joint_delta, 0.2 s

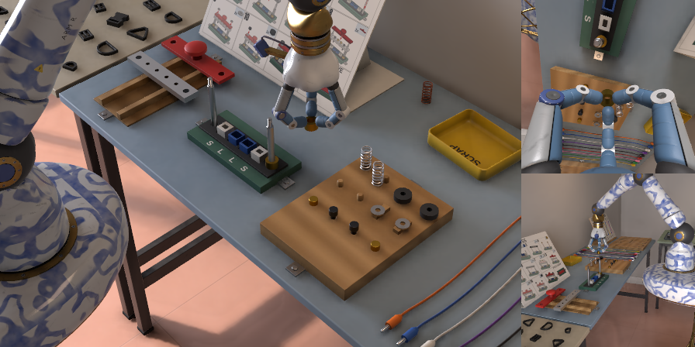R joints 11 31 -4 97 3 51 -1, 531 -116 138, 1 0 -100, 97 -26 1, 17, tips 0 -17 132, 14 7 132, -14 8 132. Torso joints 534. Base. Camera -204 -871 988, 47 57 -67, 74 -67 -5

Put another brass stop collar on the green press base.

R452467514527492509529485t500503498i495497497m506496496 B500500500
